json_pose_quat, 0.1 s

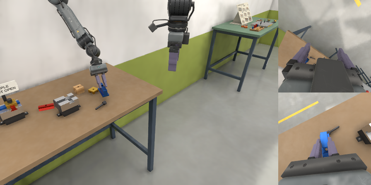R 390 -145 96, 47 35 -81, 60 -80 0, 23. L 593 243 353, 0 0 -100, 100 -8 0, 94. Base. Camera 1291 230 644, -83 -15 -53, -17 99 -1
{"right": {"position": [0.390, -0.145, 0.096], "rotation": [0.098, -0.902, -0.301, -0.294], "gripper": 0.023}, "left": {"position": [0.593, 0.243, 0.353], "rotation": [0.001, 0.736, 0.677, 0.000], "gripper": 0.094}, "base": [0.000, 0.000, 0.000]}

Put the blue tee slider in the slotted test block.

{"right": {"position": [0.395, -0.156, 0.098], "rotation": [0.074, -0.923, -0.229, -0.301], "gripper": 0.000}}
